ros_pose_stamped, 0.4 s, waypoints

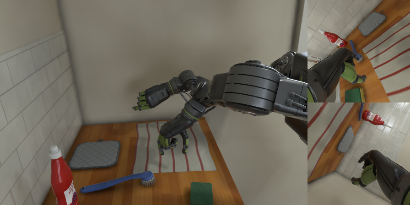R 592 -366 1077, 75 -56 -35, 56 82 -12, 38, tips 15 10 124, 15 83 125, 6 44 74, -10 40 66, -22 39 60. L 481 -99 1010, 0 6 -100, -100 1 0, 39, tips 15 -10 125, 15 -83 126, 6 -44 74, -10 -41 66, -22 -39 60. Camera 524 632 1495, 1 -92 -39, -100 2 -7
right_pose: {position: {x: 0.5920, y: -0.3660, z: 1.0770}, orientation: {x: 0.209, y: 0.794, z: -0.212, w: 0.530}}
right_gripper: {position: 0.0385}
right_thumb: {thumb_x: 0.0152, thumb_y: 0.0099, thumb_z: 0.1241}
right_index: {index_x: 0.0149, index_y: 0.0829, index_z: 0.1254}
right_middle: {middle_x: 0.0062, middle_y: 0.0438, middle_z: 0.0740}
right_ring: {ring_x: -0.0104, ring_y: 0.0400, ring_z: 0.0655}
right_little: {little_x: -0.0216, little_y: 0.0388, little_z: 0.0600}
left_pose: {position: {x: 0.4806, y: -0.0994, z: 1.0103}, orientation: {x: -0.702, y: 0.711, z: 0.018, w: 0.021}}
left_gripper: {position: 0.0385}
left_thumb: {thumb_x: 0.0148, thumb_y: -0.0099, thumb_z: 0.1246}
left_index: {index_x: 0.0147, index_y: -0.0832, index_z: 0.1256}
left_middle: {middle_x: 0.0057, middle_y: -0.0436, middle_z: 0.0743}
left_ring: {ring_x: -0.0097, ring_y: -0.0406, ring_z: 0.0659}
left_little: {little_x: -0.0216, little_y: -0.0392, little_z: 0.0596}

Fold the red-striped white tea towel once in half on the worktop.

right_pose: {position: {x: 0.5405, y: -0.4337, z: 1.0049}, orientation: {x: 0.476, y: 0.803, z: -0.145, w: 0.328}}
right_gripper: {position: 0.0388}
right_thumb: {thumb_x: 0.0154, thumb_y: 0.0100, thumb_z: 0.1241}
right_index: {index_x: 0.0149, index_y: 0.0830, index_z: 0.1254}
right_middle: {middle_x: 0.0060, middle_y: 0.0437, middle_z: 0.0734}
right_ring: {ring_x: -0.0105, ring_y: 0.0401, ring_z: 0.0656}
right_little: {little_x: -0.0212, little_y: 0.0388, little_z: 0.0598}
left_pose: {position: {x: 0.4885, y: -0.1279, z: 0.9726}, orientation: {x: -0.714, y: 0.700, z: -0.004, w: 0.019}}
left_thumb: {thumb_x: 0.0148, thumb_y: -0.0100, thumb_z: 0.1246}
left_index: {index_x: 0.0149, index_y: -0.0839, index_z: 0.1260}
left_middle: {middle_x: 0.0066, middle_y: -0.0439, middle_z: 0.0747}
left_ring: {ring_x: -0.0097, ring_y: -0.0406, ring_z: 0.0667}
left_little: {little_x: -0.0209, little_y: -0.0391, little_z: 0.0600}
